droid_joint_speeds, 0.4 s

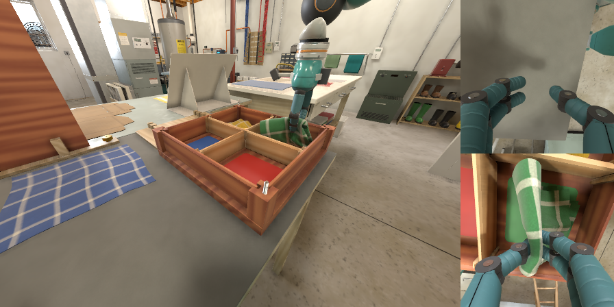R joints 70 109 -82 120 -85 62 -77, 317 -459 99, 0 0 -100, 23 -97 0, 0, tips 0 -10 147, 12 6 147, -12 6 148. L joints 97 69 -95 139 -96 69 -89, 299 174 101, 0 0 -100, -100 -2 0, 30, tips 0 24 146, 12 -23 147, -12 -23 147. Torso joints 475. Base. Head -46 32. Camera 170 -64 250, 59 -61 -53, -72 -70 0

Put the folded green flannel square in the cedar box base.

[-0.02, -0.04, -0.01, 0.04, -0.06, -0.03, 0.05, 1.00, 0.000, 0.000, 0.000, 0.000, 0.000, 0.000, 0.000, 0.000, 0.000, 0.00, 0.00, 0.00, 0.00, 0.00, 0.00, 0.00, 0.76, 0.000, 0.000, 0.000, 0.000, 0.000, 0.000, 0.000, 0.000, 0.000, 0.000, 0.000, 0.000, 0.000, 0.00, 0.00]
